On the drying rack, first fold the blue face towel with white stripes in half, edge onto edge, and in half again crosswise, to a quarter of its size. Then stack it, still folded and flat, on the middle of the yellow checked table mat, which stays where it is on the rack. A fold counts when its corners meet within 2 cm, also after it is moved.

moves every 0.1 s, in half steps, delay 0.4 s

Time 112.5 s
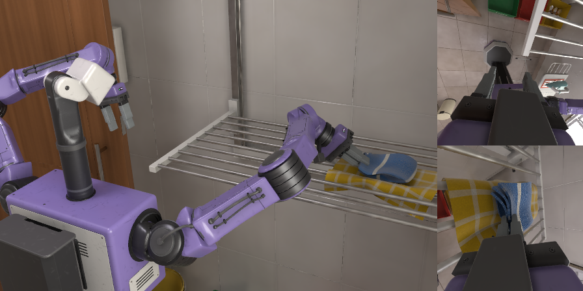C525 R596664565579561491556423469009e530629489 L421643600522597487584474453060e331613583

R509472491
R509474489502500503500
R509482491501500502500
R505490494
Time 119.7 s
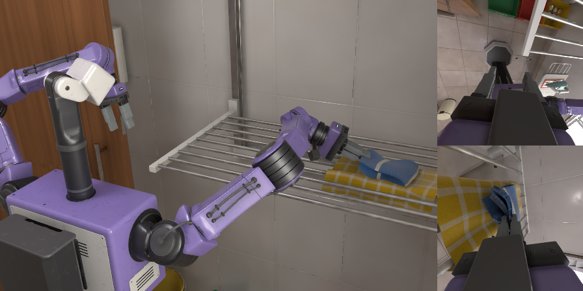C525 R596659564587543477539410479008e528626496 L421643600522597487584474453060e331613583

R498512494502498496500
R499514491502496496500
R497514490
R499512491502496499500
R499514491502496499500
R497514492502496499500
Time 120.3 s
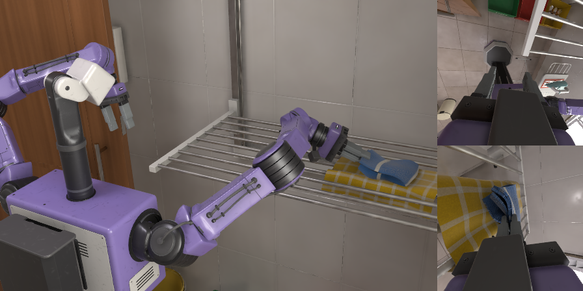C525 R596661563588542477538410478008e528627494 L421644600522597487584474453060e331613583

R497512492502496499500
R498510494
R498508494502496499500
R499506496
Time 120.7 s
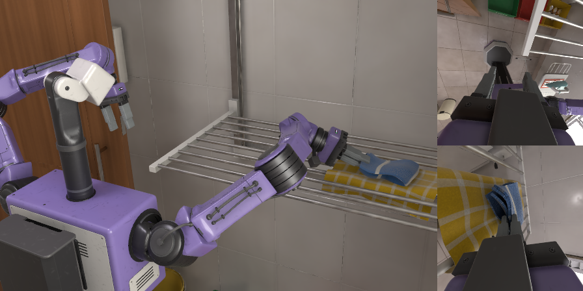C525 R596662562589542480537410478008e529627491 L421643599522597487584474453060e331613583

hold
hold
hold
hold
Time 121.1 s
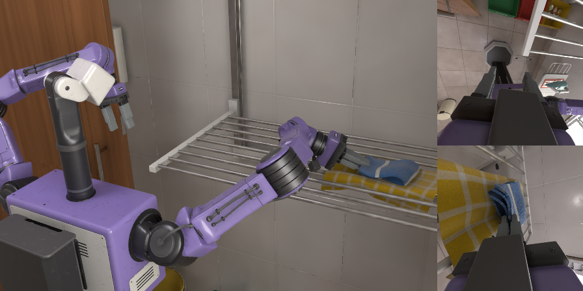C525 R595664561589541482538410478008e530628489 L421644600522597487584474453060e331613583

hold
hold
hold
hold
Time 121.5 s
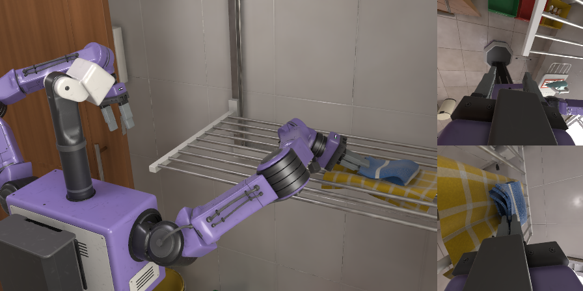C525 R595664560589541483538410479008e530628489 L421643600522597487584474453060e331613583

hold
hold
hold
hold
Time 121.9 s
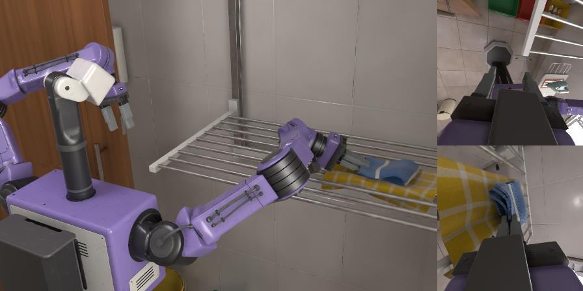C525 R595664560589541483538410479008e530628489 L421643600522597487584474453060e331613583

hold
hold
hold
hold
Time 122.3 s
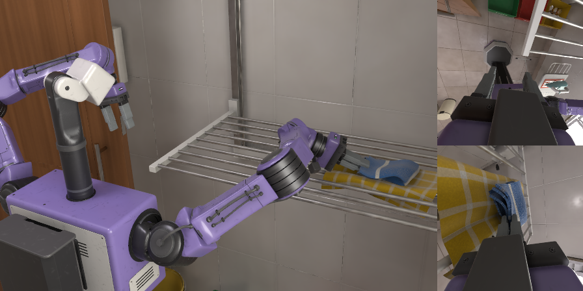C525 R595664560589541483537410479008e530628489 L421643600522597487584474453060e331613583

hold
R500500500500500500506
R502498499
R502496499500502503506
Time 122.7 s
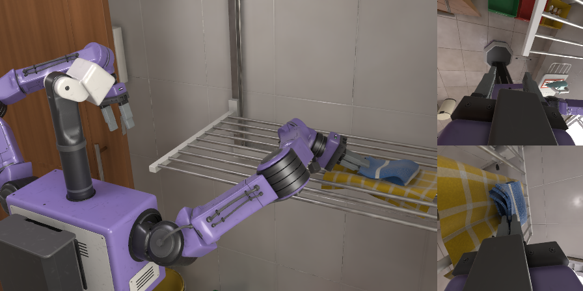C525 R595664560589541483538410479008e530628489 L421643600522597487584474453060e331613583

R503492498
R503490498501500504506
R503492498502500503500
R502492499505500506500
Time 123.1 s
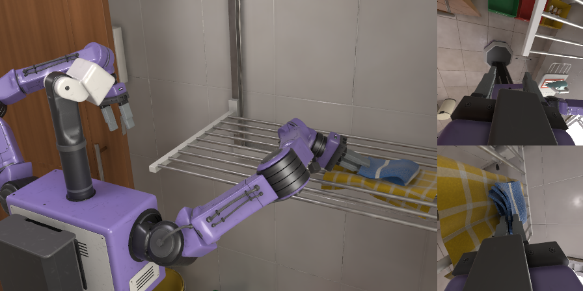C525 R595664560589541483538410479020e530628489 L421643600522597487584474453060e331613583

R500494500507500510500
R496496501508500514500
R492500503510500517500
R488502504512500521500
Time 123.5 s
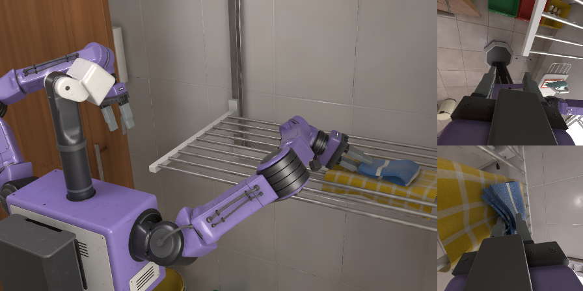C525 R596663560588543482539411478026e530627488 L421643600522597487584474453060e331613583

R486502505514500522500
R483502507514498522500e506508488
R480500510512498521500
R477500512511498519500
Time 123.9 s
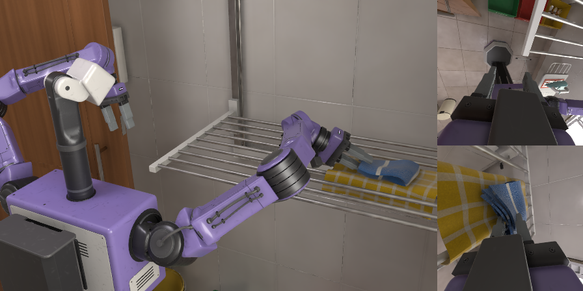C525 R595663560585551485546415474026e530627487 L421643600522597487584474453060e331613583

R475500513510498517500
R470500517511498515496
R467498516511496512500
R467494516510496510500
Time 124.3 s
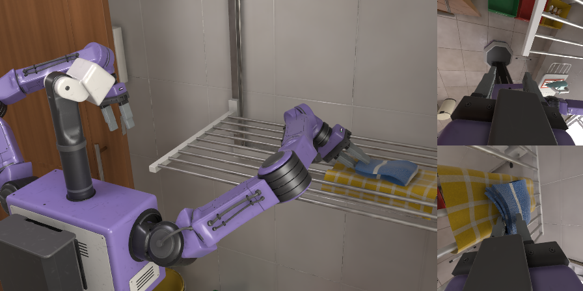C525 R592663562578562490556424468026e530628485 L421643599522597487584474453060e331613583

R478494511
hold
hold
R498500501
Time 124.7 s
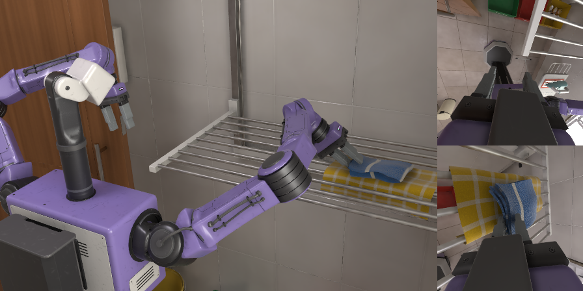C525 R588663564573569495563431464023e530627485 L421644600522597487584474453060e331613583

hold
hold
hold
hold
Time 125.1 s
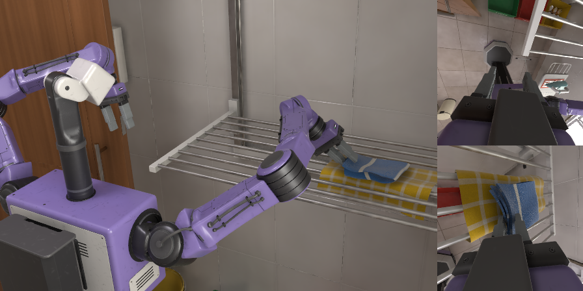C525 R586662565571570497565433464023e530627485 L421643600522597487584474453060e331613583

hold
hold
hold
hold
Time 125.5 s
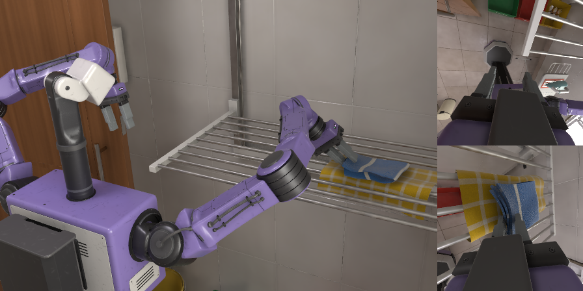C525 R585662565571570497565433464023e530627485 L421643599522597487584474453060e331613583

hold
hold
hold
hold
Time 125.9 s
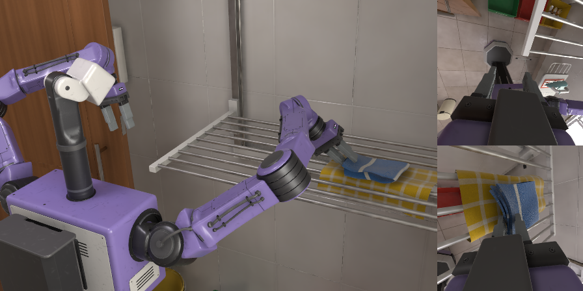C525 R585662565571570497565433464023e530627485 L421643600522597487584474453060e331613583

R498504501501500502503
R497508502502500503500
R492510506
R487506507501500502508
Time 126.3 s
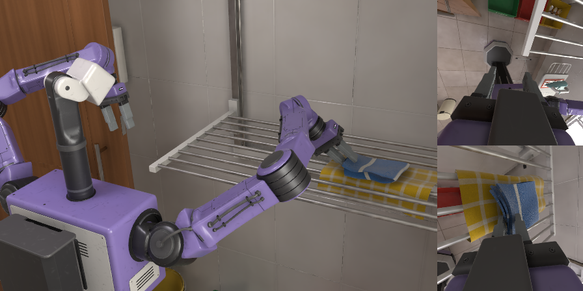C525 R585662565571570497565433464023e530627485 L421643600522597487584474453060e331613583

R481500511
R475492513498502501516
R470486517497504502500e489486525
R467478519495506504515
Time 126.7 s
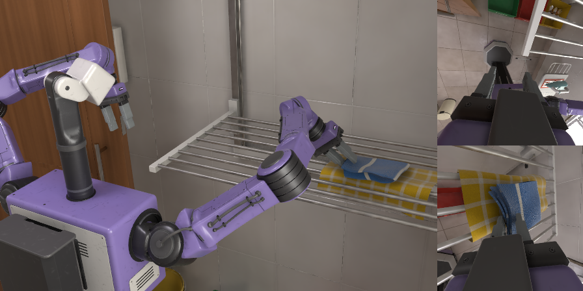C525 R585663566570571498565434463034e530627485 L421643599522597487584474453060e331613583

R464472521492506503500
R464462521492506503515
R464454521490508503500
R465450520490510503500
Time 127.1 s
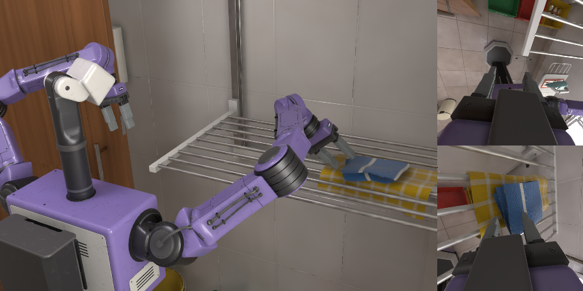C525 R580662569569572495565434463065e528625488 L421643599522597487584474453060e331613583

R474462516
R484478509
hold
hold
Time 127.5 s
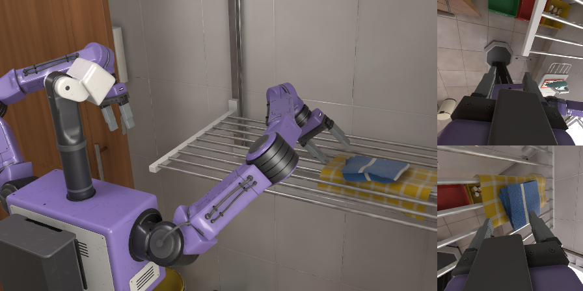C525 R574655572568573488565434463080e523620496 L421643599522597487584474453060e331613583

R502500499
hold
R512504506503500508500
R532512517508500519500
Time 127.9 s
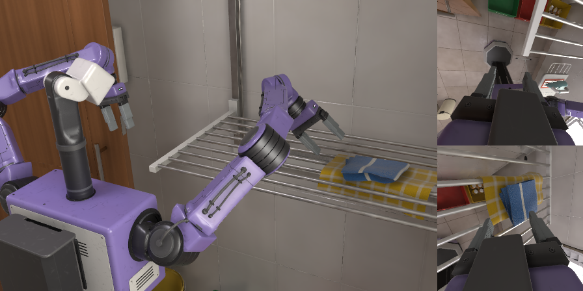C525 R572652573567573486565433463080e521618499 L421643600522597487584474453060e331613583

R550518525514502529500
R560524528516502536500e520544542
R560524528516502536500
R555524525515500531500
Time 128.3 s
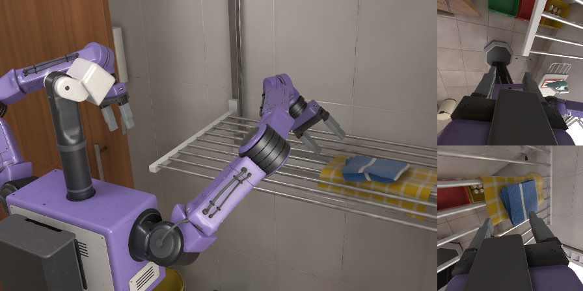C525 R574653574564575487567436462080e521619500 L421643600523597487584474453060e331613583

R544524520514500527500
R536524516511500522500
R530524511508502519500
R526524506507502517500
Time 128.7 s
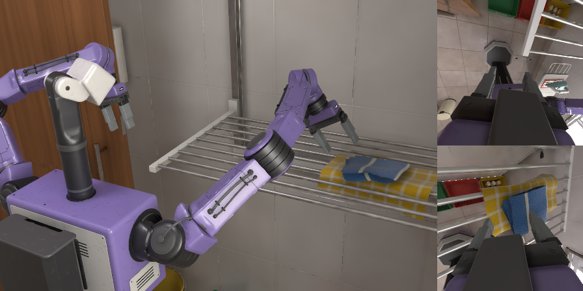C525 R583656578550586493577452457080e524624505 L421644600522597487584474453060e331613583

R521524502505500514500
R517524500505500511500
R513524498504500509500
R510522497503500508500
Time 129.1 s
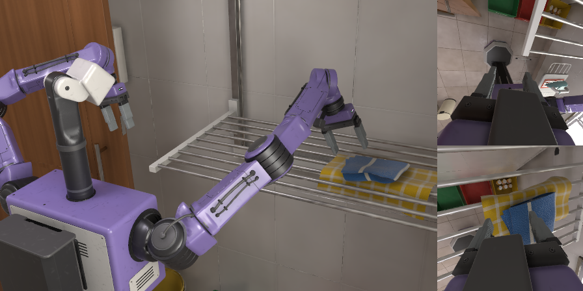C525 R589661581537593498582467454080e524632514 L421643599522597487584474453060e331613583

R509518499
R504512499
hold
hold
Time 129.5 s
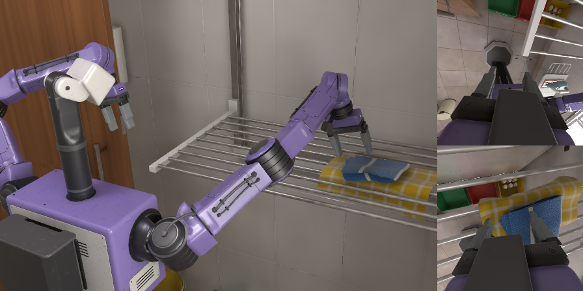C525 R592664581532595501584472453080e525634516 L421643600522597487584474453060e331613583

hold
R503498500499502498495
R507500500498502497490
R507500500496502495500
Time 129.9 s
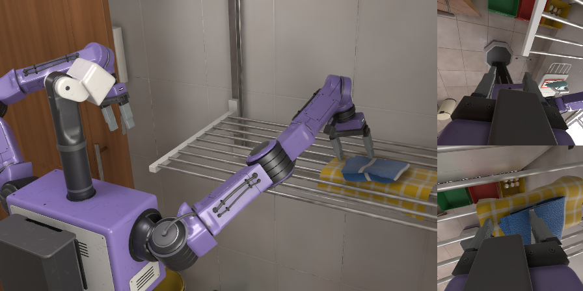C525 R593666580530595501584474453080e525636517 L421643600522597487584474453060e331613583

R509500499496500495495
R509498499498500494500
R509498496498500494495
R509498496497500492500
R510500497495500494494
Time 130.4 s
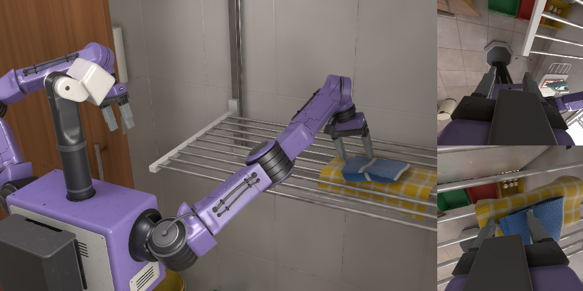C525 R593666580532595500583472452065e524636518 L421644600522597487584474453060e331613583

R509500499495500494500
R509500499495500494500
hold
hold
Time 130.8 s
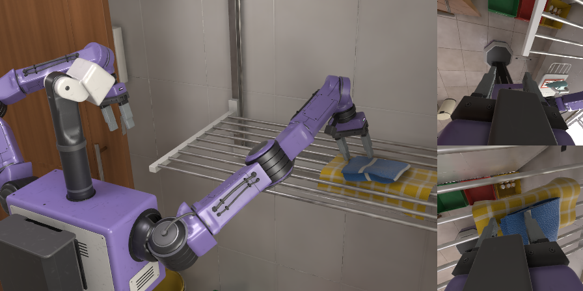C525 R595666580535594498582468453054e524636518 L421643599522597487584474453060e331613583

hold
hold
hold
R498500501501500502503
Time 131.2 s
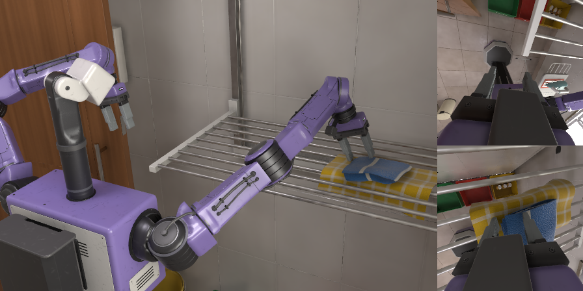C525 R596666580538592496581464454054e524636519 L421644600522597487584474453060e331613583

R497500502501498502506
R495498504
R494496505503498500507
R488492504
R485486503502500499507
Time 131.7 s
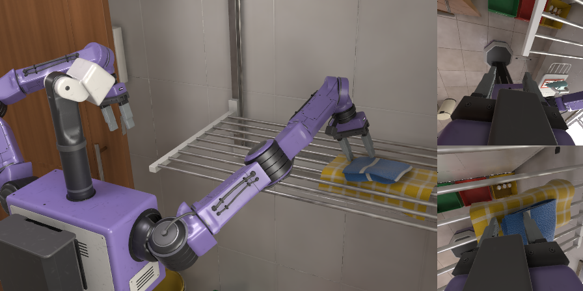C525 R596666580538593496581465454060e524636519 L421643600522597487584474453060e331613583

R480476500499500496500
R476470500500500493500
R480476500
hold
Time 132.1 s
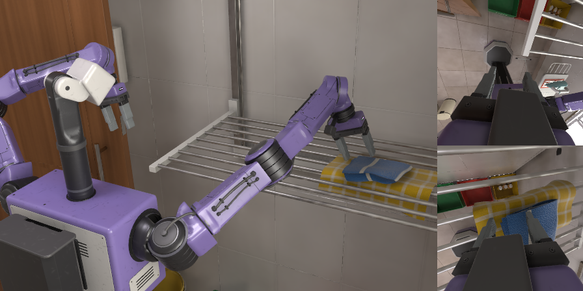C525 R595665580538593498582465454074e524635517 L421643600522597487584474453060e331613583

hold
hold
hold
R506508498501494504497
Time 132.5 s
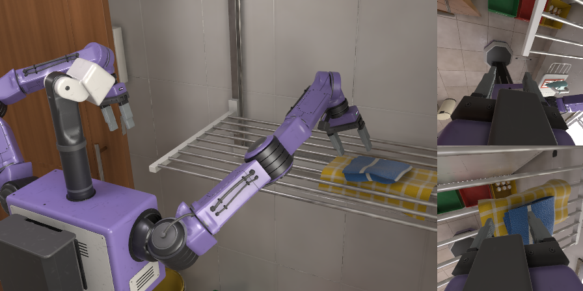C525 R591661581541591498581463454074e524631514 L421643599522597487584474453060e331613583

R510516497502490506494
R516522496503488508500
R518524497503490508496
R517520500503494508500
